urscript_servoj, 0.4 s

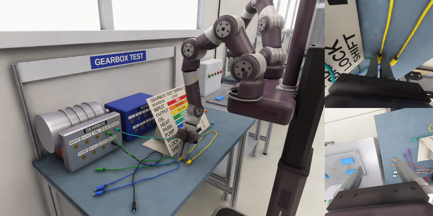R joints 41 18 8 112 0 42 -41, 332 -422 1177, 0 0 -100, 0 100 0, 94. L joints 0 34 73 85 65 -29 26, 273 284 880, 1 44 -90, -100 2 0, 12. Torso joints 877. Base. Camera -156 966 1431, 58 -73 -36, -78 -62 0
servoj([0.7094, 0.3142, 0.1355, 1.9587, 0.0013, 0.7298, -0.7069]) # right
rq_move(0) # right
servoj([-0.0046, 0.5902, 1.2744, 1.4842, 1.1426, -0.4982, 0.4575]) # left
rq_move(221) # left
set_torso([0.877])
set_base([0.000, 0.000, 0.0000])

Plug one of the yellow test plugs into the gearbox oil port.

servoj([0.7110, 0.3122, 0.1358, 1.9610, 0.0021, 0.7287, -0.7090]) # right
servoj([0.0159, 0.4771, 1.2375, 1.6101, 1.1485, -0.4956, 0.4035]) # left
rq_move(254) # left
set_base([0.000, 0.000, -0.0001])
